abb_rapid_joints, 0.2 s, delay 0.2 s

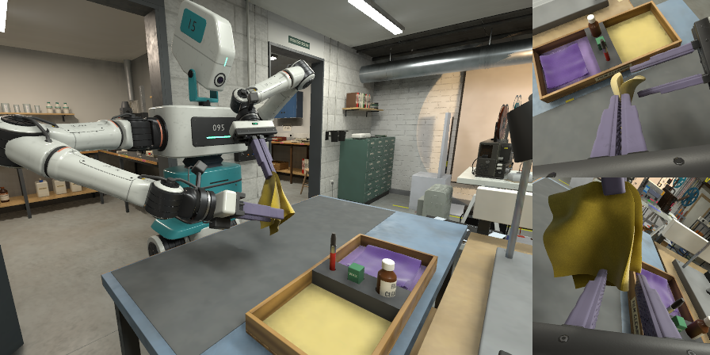R joints 92 63 -113 106 -6 30 -125, 483 -91 143, 23 92 -32, 92 -10 39, 41. L joints 132 12 -105 121 83 -68 -82, 423 -34 233, 61 -15 -78, -27 -96 -2, 3. Torso joints 375. Base. Camera 892 -532 364, -68 70 -20, 72 70 -1
T_ROB_R: MoveAbsJ [91.7,62.6,-113.4,105.9,-5.9,30.0,-124.9], vmax, fine, tool0;
T_ROB_R: g_MoveTo 40.5;
T_ROB_L: MoveAbsJ [132.2,11.7,-105.0,121.2,83.1,-67.6,-82.4], vmax, fine, tool0;
T_ROB_L: g_MoveTo 2.5;
Set_torso [375.2];
Set_base [0.0,0.0,0.0];

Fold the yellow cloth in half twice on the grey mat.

T_ROB_R: g_MoveTo 30.9;
T_ROB_L: g_MoveTo 3.7;
Set_base [-0.1,0.0,0.0];
